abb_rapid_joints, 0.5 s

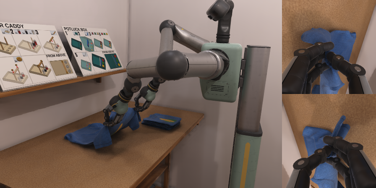R joints 120 -11 -119 116 -68 -12 41, 476 35 957, 54 -8 -84, -83 11 -55, 0, tips 0 -4 144, 23 -2 144, 0 11 150, -23 -5 143. L joints 114 78 -122 130 -54 -24 -53, 515 330 961, 54 -8 -84, 83 -11 55, 0, tips 0 4 143, 23 0 144, 0 -12 148, -23 0 144. Torso joints 735. Base. Camera -13 1366 1363, 33 -92 -22, -94 -34 4
T_ROB_R: MoveAbsJ [120.0,-10.8,-119.5,115.8,-68.4,-12.4,41.4], vmax, fine, tool0;
T_ROB_R: g_MoveTo 0.0;
T_ROB_R: Set_thumb [0.0,-4.0,144.1];
T_ROB_R: Set_index [23.0,-1.5,143.6];
T_ROB_R: Set_middle [0.0,11.3,149.5];
T_ROB_R: Set_ring [-23.0,-4.8,143.5];
T_ROB_L: MoveAbsJ [113.7,77.9,-121.8,130.3,-54.2,-23.6,-52.8], vmax, fine, tool0;
T_ROB_L: g_MoveTo 0.0;
T_ROB_L: Set_thumb [0.0,4.1,143.2];
T_ROB_L: Set_index [23.0,0.2,143.5];
T_ROB_L: Set_middle [0.0,-12.3,148.5];
T_ROB_L: Set_ring [-23.0,-0.2,144.4];
Set_torso [735.0];
Set_base [0.0,0.0,0.0];

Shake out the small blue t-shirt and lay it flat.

T_ROB_R: MoveAbsJ [120.0,-10.7,-119.5,115.6,-68.3,-12.3,41.2], vmax, fine, tool0;
T_ROB_R: Set_thumb [0.0,7.2,138.1];
T_ROB_R: Set_index [23.0,-1.7,143.5];
T_ROB_R: Set_middle [0.0,-4.5,143.2];
T_ROB_R: Set_ring [-23.0,-5.0,143.0];
T_ROB_L: MoveAbsJ [113.7,77.9,-121.8,130.2,-54.1,-23.6,-52.9], vmax, fine, tool0;
T_ROB_L: Set_thumb [0.0,-4.4,139.1];
T_ROB_L: Set_middle [0.0,0.6,143.7];
T_ROB_L: Set_ring [-23.0,0.3,143.9];
Set_base [0.0,0.1,0.0];
